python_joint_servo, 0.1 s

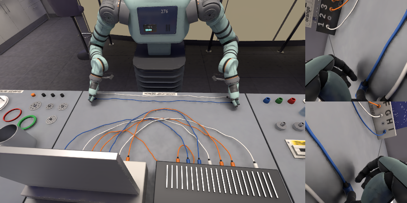R joints -16 39 -10 134 24 -92 49, 313 -369 10, 0 -42 -91, 100 -1 1, 11, tips 14 23 90, 14 56 91, 6 37 63. L joints -19 40 -1 130 28 -84 38, 317 411 9, 0 42 -91, -100 1 0, 11, tips 14 -23 91, 14 -56 92, 6 -36 62. Torso joints 314. Base. Camera 857 60 634, -65 -10 -75, -8 99 -6
right.servo_j([-0.285, 0.686, -0.167, 2.333, 0.426, -1.610, 0.849])
right.gripper.move(0.011)
right.move_thumb(0.014, 0.023, 0.090)
right.move_index(0.014, 0.056, 0.091)
right.move_middle(0.006, 0.037, 0.063)
left.servo_j([-0.332, 0.692, -0.020, 2.269, 0.494, -1.465, 0.671])
left.gripper.move(0.011)
left.move_thumb(0.014, -0.023, 0.091)
left.move_index(0.014, -0.056, 0.092)
left.move_middle(0.006, -0.036, 0.062)
torso.move(0.314)
base.move(0.000, 0.000, 0.000)

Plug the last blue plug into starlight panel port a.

right.servo_j([-0.285, 0.698, -0.176, 2.319, 0.418, -1.576, 0.836])
right.move_middle(0.006, 0.037, 0.062)
left.servo_j([-0.325, 0.717, -0.030, 2.245, 0.499, -1.412, 0.636])
left.gripper.move(0.010)
left.move_middle(0.006, -0.037, 0.061)
